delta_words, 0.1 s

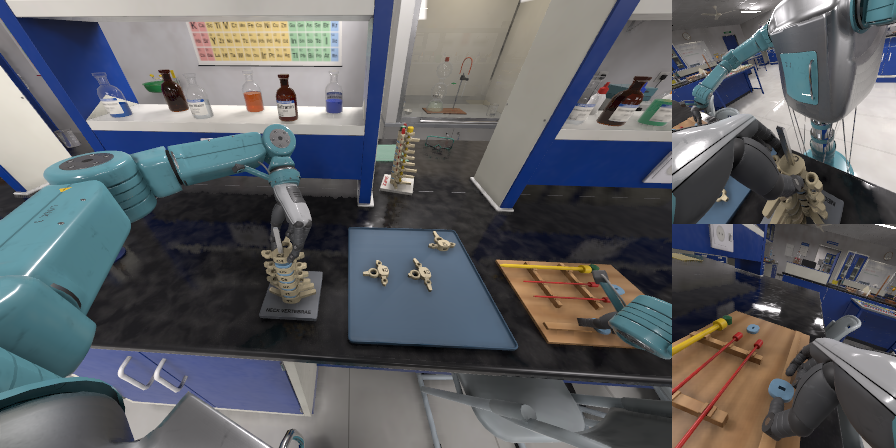R 602 505 246, 7 90 43, 99 0 -15, 23, tips 17 21 106, 17 74 108, 6 44 75. L -109 342 322, -29 89 -35, -77 0 64, 19, tips 16 -23 125, 16 -70 126, 6 -45 63. Base. Head 23 40. Camera 526, 0 64 77, 100 0 0

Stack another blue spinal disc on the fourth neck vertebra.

R down 7 away 2 tipaway 0 open 1i500500501m500500500 L down 10 near 1 tipaway 0 close 15t501489498i501511498m500500500 B500500500
